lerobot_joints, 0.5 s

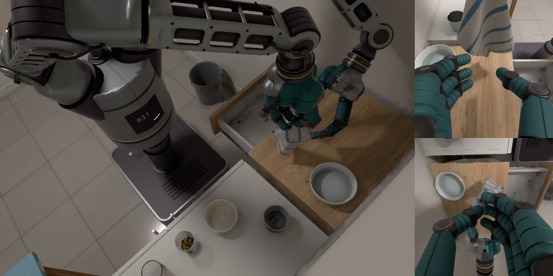R joints -24 57 23 78 -35 60 -120, 654 297 452, 2 12 -99, -100 2 -2, 0, tips 0 -14 232, 37 6 233, 0 14 237, -37 2 233. L joints 56 59 32 72 -3 71 -33, 657 407 278, 0 -76 -65, -100 0 -1, 59, tips 0 45 232, 37 -42 234, 0 -42 234, -37 -42 235. Torso joints 180. Camera 924 -135 1220, -46 22 -86, 65 74 -15
{"right_j1.pos": -23.9, "right_j2.pos": 57.3, "right_j3.pos": 22.7, "right_j4.pos": 77.8, "right_j5.pos": -35.4, "right_j6.pos": 60.1, "right_j7.pos": -120.0, "right_grip.pos": 0, "right_thumb_x.pos": 0.0, "right_thumb_y.pos": -14.2, "right_thumb_z.pos": 231.8, "right_index_x.pos": 36.8, "right_index_y.pos": 5.9, "right_index_z.pos": 233.5, "right_middle_x.pos": 0.0, "right_middle_y.pos": 13.5, "right_middle_z.pos": 237.0, "right_ring_x.pos": -36.8, "right_ring_y.pos": 1.7, "right_ring_z.pos": 233.3, "left_j1.pos": 56.2, "left_j2.pos": 59.1, "left_j3.pos": 32.0, "left_j4.pos": 71.8, "left_j5.pos": -2.9, "left_j6.pos": 71.0, "left_j7.pos": -33.3, "left_grip.pos": 29, "left_thumb_x.pos": 0.0, "left_thumb_y.pos": 45.5, "left_thumb_z.pos": 231.7, "left_index_x.pos": 36.8, "left_index_y.pos": -42.4, "left_index_z.pos": 234.5, "left_middle_x.pos": 0.0, "left_middle_y.pos": -42.2, "left_middle_z.pos": 234.3, "left_ring_x.pos": -36.8, "left_ring_y.pos": -42.1, "left_ring_z.pos": 234.6, "t1.pos": 180.0}

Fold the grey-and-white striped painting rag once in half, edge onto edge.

{"right_j1.pos": -27.2, "right_j2.pos": 54.8, "right_j3.pos": 17.1, "right_j4.pos": 80.9, "right_j5.pos": -33.0, "right_j6.pos": 56.6, "right_j7.pos": -99.1, "right_grip.pos": 0, "right_thumb_x.pos": 0.0, "right_thumb_y.pos": -4.2, "right_thumb_z.pos": 227.3, "right_index_x.pos": 36.9, "right_index_y.pos": 4.5, "right_index_z.pos": 233.0, "right_middle_x.pos": 0.0, "right_middle_y.pos": 2.1, "right_middle_z.pos": 232.0, "right_ring_x.pos": -36.9, "right_ring_y.pos": 0.2, "right_ring_z.pos": 232.8, "left_j1.pos": 56.2, "left_j2.pos": 59.1, "left_j3.pos": 32.0, "left_j4.pos": 71.8, "left_j5.pos": -2.9, "left_j6.pos": 71.0, "left_j7.pos": -33.3, "left_grip.pos": 30, "left_thumb_x.pos": 0.0, "left_thumb_y.pos": 45.1, "left_thumb_z.pos": 231.4, "left_index_x.pos": 36.9, "left_index_y.pos": -42.3, "left_index_z.pos": 234.4, "left_middle_x.pos": 0.0, "left_middle_y.pos": -43.0, "left_middle_z.pos": 233.8, "left_ring_x.pos": -36.9, "left_ring_y.pos": -43.1, "left_ring_z.pos": 234.1, "t1.pos": 180.1}
